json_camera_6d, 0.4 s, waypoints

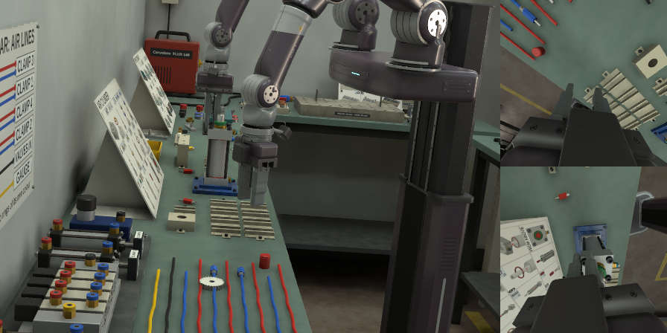R -104 -127 2101, -9 97 22, 98 6 17, 11. L 2 63 1652, -9 97 23, -57 -24 78, 39. Base. Camera 543, 9 -97 -22
{"right": {"position": [-0.104, -0.127, 2.101], "rotation": [-0.157, -0.237, 0.959, 0.983, 0.056, 0.175], "gripper": 0.011}, "left": {"position": [0.002, 0.063, 1.652], "rotation": [-0.815, 0.061, -0.576, -0.572, -0.238, 0.785], "gripper": 0.039}, "base": [0.000, 0.000, 0.000]}

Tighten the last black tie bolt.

{"right": {"position": [-0.103, -0.128, 2.102], "rotation": [-0.273, -0.246, 0.930, 0.958, 0.017, 0.285], "gripper": 0.026}, "left": {"position": [0.002, 0.063, 1.652], "rotation": [-0.815, 0.060, -0.576, -0.572, -0.237, 0.785], "gripper": 0.039}, "base": [0.000, 0.000, 0.000]}
